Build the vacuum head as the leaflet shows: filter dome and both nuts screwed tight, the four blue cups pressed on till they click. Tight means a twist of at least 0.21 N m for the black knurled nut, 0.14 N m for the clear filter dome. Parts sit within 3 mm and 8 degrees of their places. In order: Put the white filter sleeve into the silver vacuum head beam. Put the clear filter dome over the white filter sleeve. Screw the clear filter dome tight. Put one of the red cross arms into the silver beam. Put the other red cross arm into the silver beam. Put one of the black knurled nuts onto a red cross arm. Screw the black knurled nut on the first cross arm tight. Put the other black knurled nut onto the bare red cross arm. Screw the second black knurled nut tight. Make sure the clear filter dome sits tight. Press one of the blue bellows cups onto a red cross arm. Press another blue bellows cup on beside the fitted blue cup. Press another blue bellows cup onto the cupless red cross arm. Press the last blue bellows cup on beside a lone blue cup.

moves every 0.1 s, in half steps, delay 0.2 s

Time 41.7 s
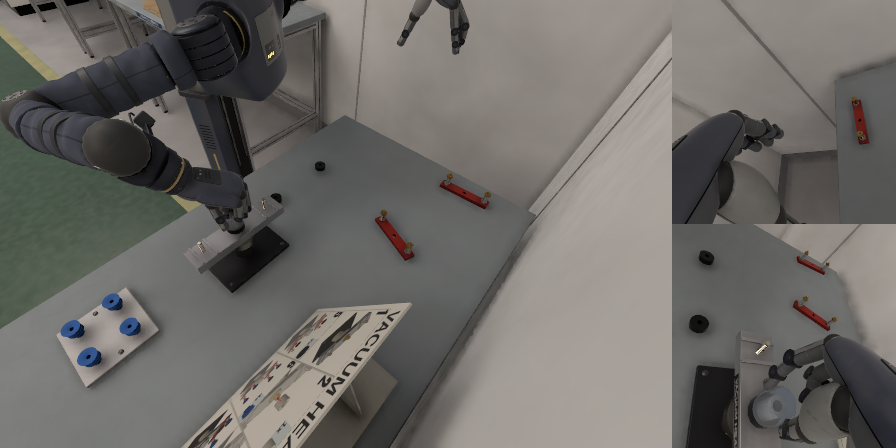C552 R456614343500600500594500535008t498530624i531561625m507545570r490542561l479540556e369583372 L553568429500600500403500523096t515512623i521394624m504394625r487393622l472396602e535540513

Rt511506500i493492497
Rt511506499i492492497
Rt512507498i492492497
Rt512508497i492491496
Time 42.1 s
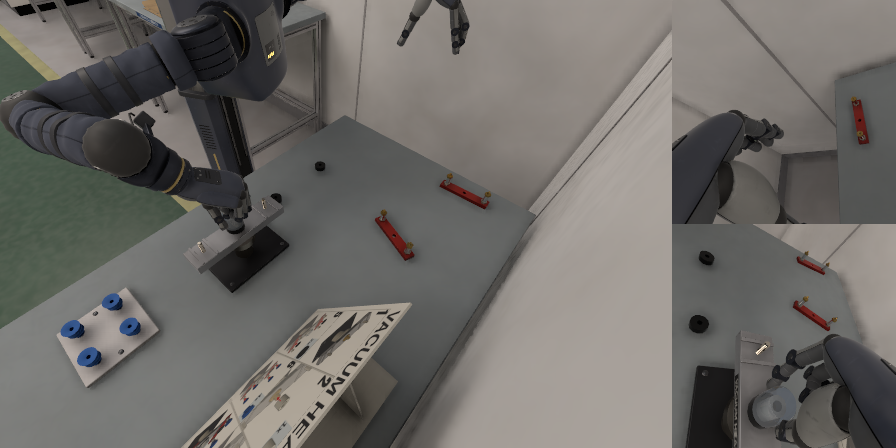C552 R456614343500600500594500535013t502527625i528563626m507545570r490542561l479540556e369583372 L553568429500600500403500523096t515512623i521394624m504394625r487393622l472396602e535540513

R500500500t511510497i493491496
Rt510511498i495490497
hold
Rt502498500i498503500
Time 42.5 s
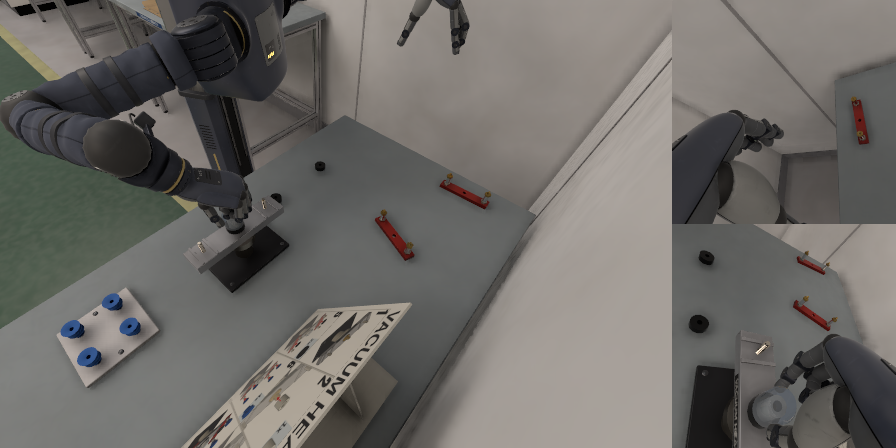C552 R456614343500600500594500535019t511522625i517566625m507545570r490542561l479540556e369583372 L553568429500600500403500523096t515512623i521394624m504394625r487393622l472396602e535540513

Rt501496500i500505500
Rt498496500i501505500
R500500502t493499500i507502500
Rt486503500i513497500
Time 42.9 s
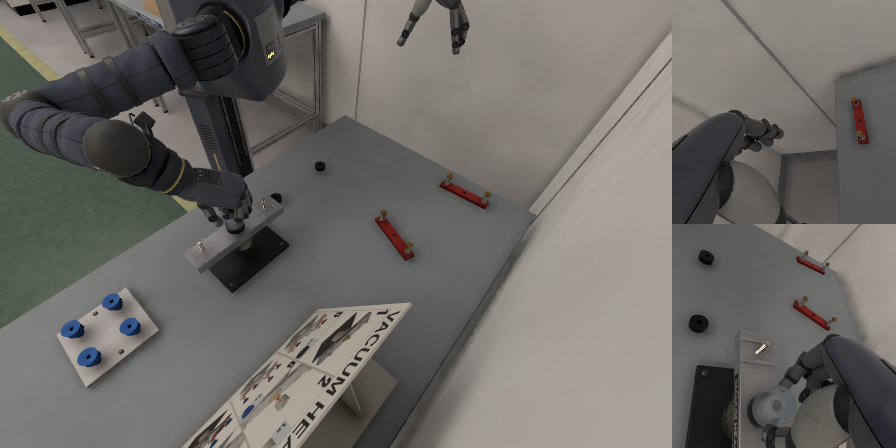C552 R456614343500600500594500535025t513518625i516571625m507545570r490542561l479540556e369583372 L553568429500600500403500523096t515512623i521394624m504394625r487393622l472396602e535540513

Rt484507500i516493500
Rt488509500i511492500
Rt497510499i503491499
Rt506512499i496489498
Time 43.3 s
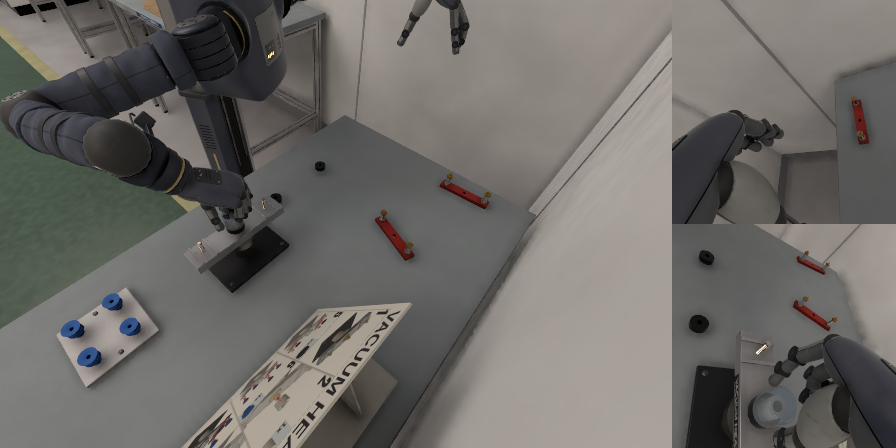C552 R456614343500600500594500535017t496523625i532565626m507545570r490542561l479540556e369583372 L553568429500600500403500523096t515512623i521394624m504394625r487393622l472396602e535540513

Rt509512499i493488497
Rt510507500i494491497
Rt510506500i494491497
Rt511506500i494492497
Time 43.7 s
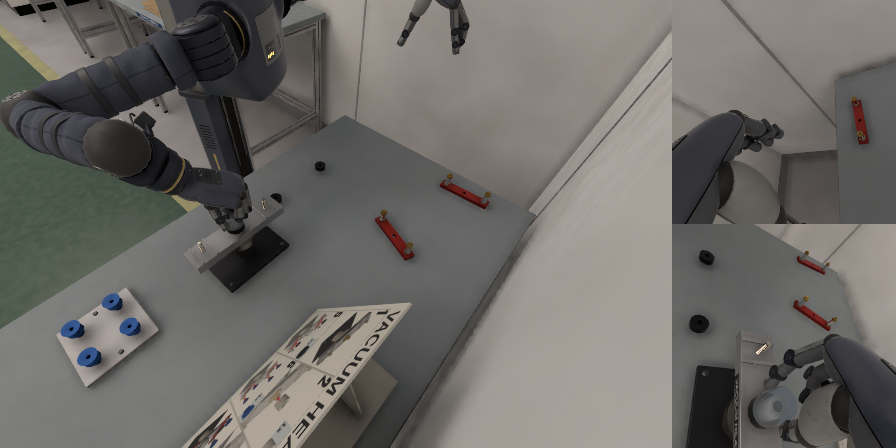C552 R456614343500600500594500535009t498529624i530561625m507545570r490542561l479540556e369583372 L553568429500600500403500523096t515512623i521394624m504394625r487393622l472396602e535540513

Rt511506499i493492497
Rt512507499i492492497
Rt512508498i491492497
Rt512509498i492491497
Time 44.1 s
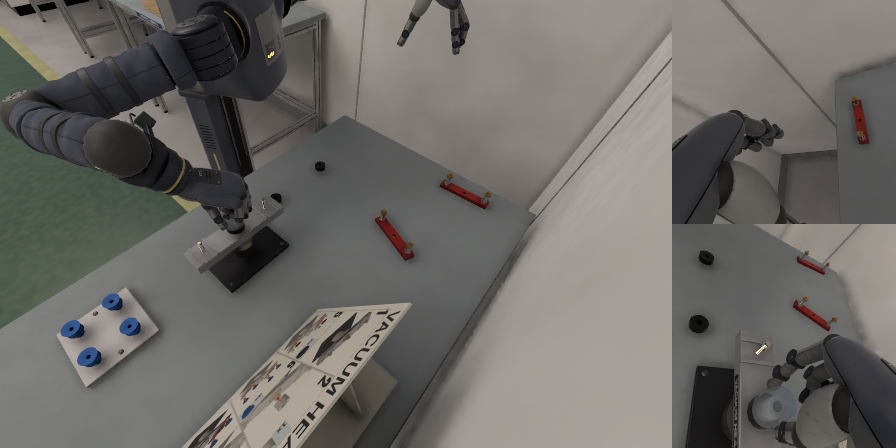C552 R456614343500600500594500535014t503525625i526564626m507545570r490542561l479540556e369583372 L553568429500600500403500523096t515512623i521394624m504394625r487393622l472396602e535540513

Rt511510498i494490497
Rt510512497
Rt504499500i498501500
Rt502496500i499505500
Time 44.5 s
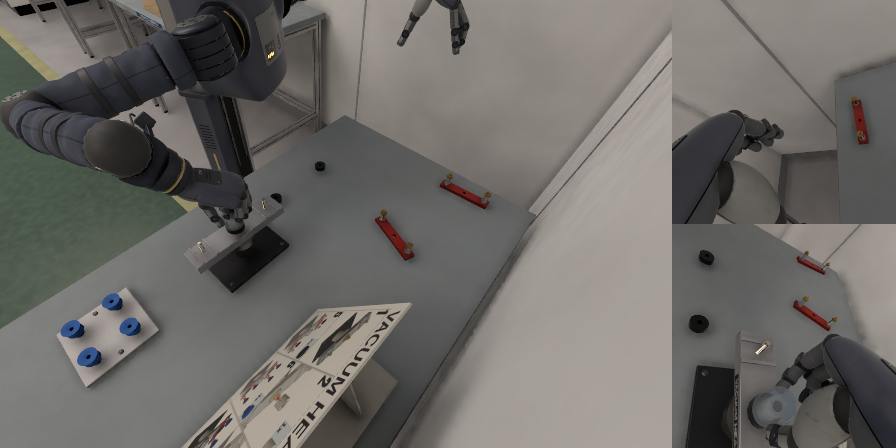C552 R456614343500600500594500535019t512522625i516566626m507545570r490542561l479540556e369583372 L553568429500600500403500523096t515512623i521394624m504394625r487393622l472396602e535540513

Rt500496500
Rt495498500i504503500
Rt488501500i511499500
Rt484506500i516495500
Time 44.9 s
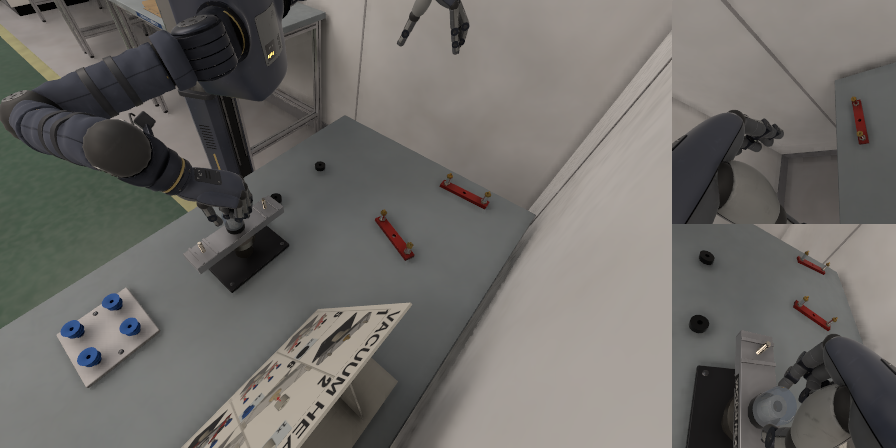C552 R456614343500600500594500535025t512518625i516571626m507545570r490542561l479540556e369583372 L553568429500600500403500523096t515512623i521394624m504394625r487393622l472396602e535540513

Rt486508499i514492499
Rt494509499i507491499
Rt502511500i498490499
Rt508512500i493488498
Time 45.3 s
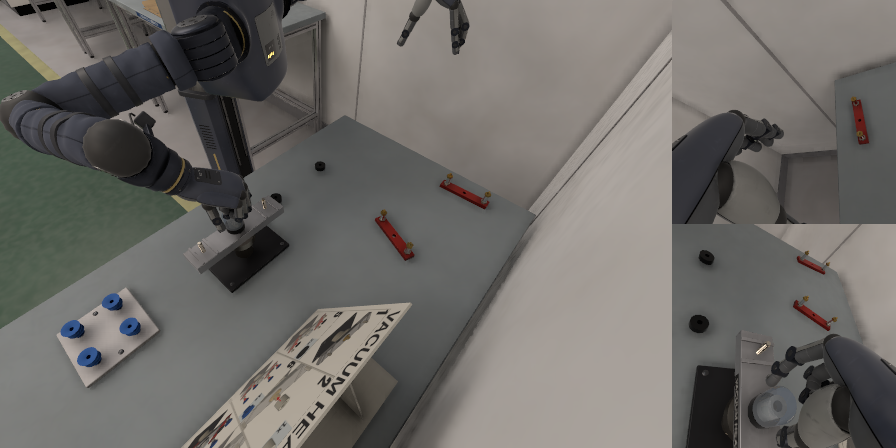C552 R456614343500600500594500535014t496525624i533563625m507545570r490542561l479540556e369583372 L553568429500600500403500523096t515512623i521394624m504394625r487393622l472396602e535540513

Rt510508501
Rt510507500i494491497
Rt511507500i494492497
Rt511507499i493492497
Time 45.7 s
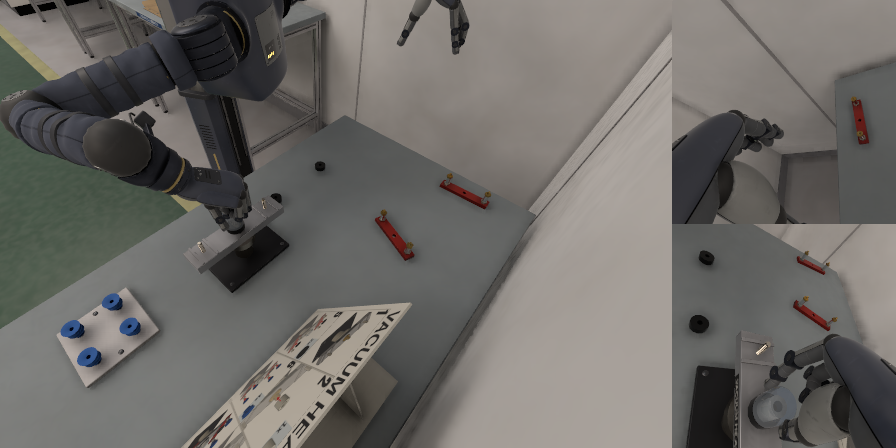C552 R456614343500600500594500535010t498528625i530561626m507545570r490542561l479540556e369583372 L553568429500600500403500523096t515512623i521394624m504394625r487393622l472396602e535540513

Rt512507498i493492496
Rt512508498i492492496
Rt513509498i493491497
Rt512510498i493491497
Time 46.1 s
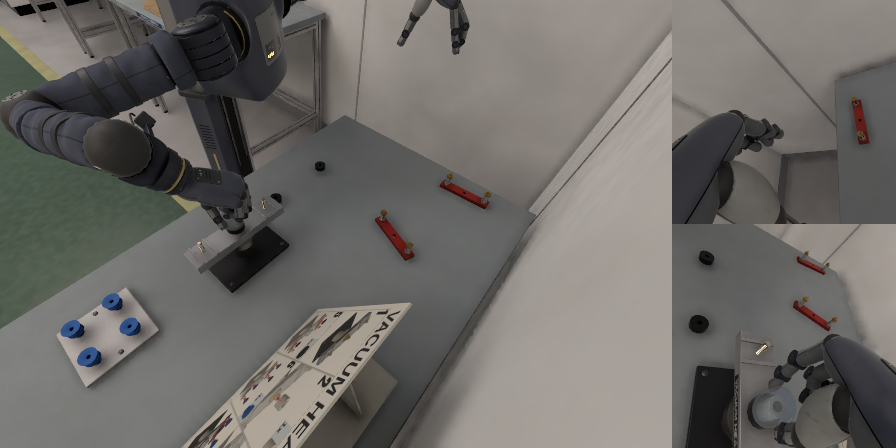C552 R456614343500600500594500535016t504524624i524565626m507545570r490542561l479540556e369583372 L553568429500600500403500523096t515512623i521394624m504394625r487393622l472396602e535540513

Rt511511497i495490497
Rt505500500i496501500
Rt502497500i498503500
Rt501496500i499505500
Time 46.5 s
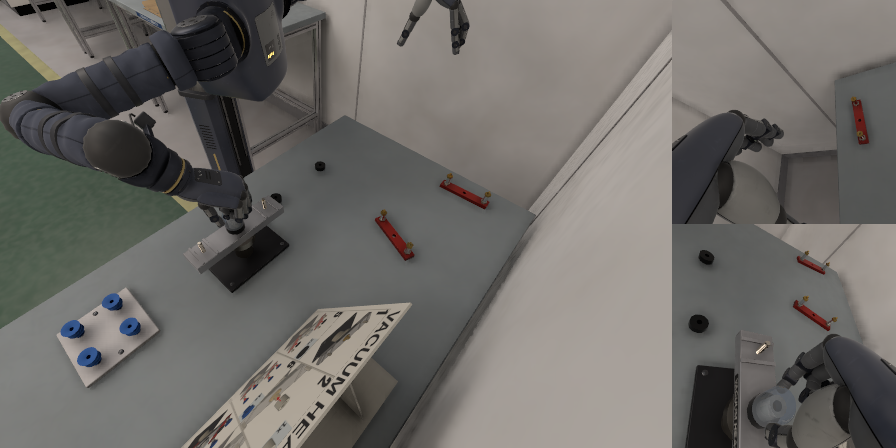C552 R456614343500600500594500535020t513521625i515567625m507545570r490542561l479540556e369583372 L553568429500600500403500523096t515512623i521394624m504394625r487393622l472396602e535540513

Rt498497500i502503500
Rt492500500i509501500
Rt486504500i515496500
Rt484508500i515493500
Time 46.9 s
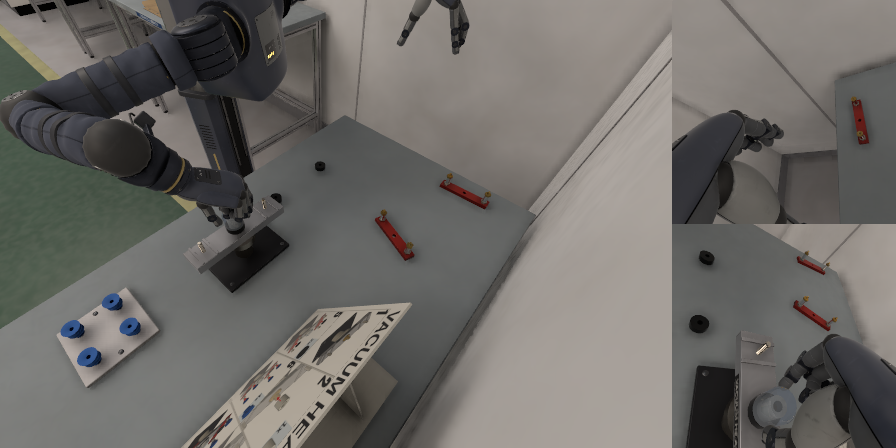C552 R456614343500600500594500535025t510518625i518571626m507545570r490542561l479540556e369583372 L553568429500600500403500523096t515512623i521394624m504394625r487393622l472396602e535540513

Rt490509500i509492500
Rt499510500i501490499
R500500500t507512499i495488497
Rt509512499i493488497
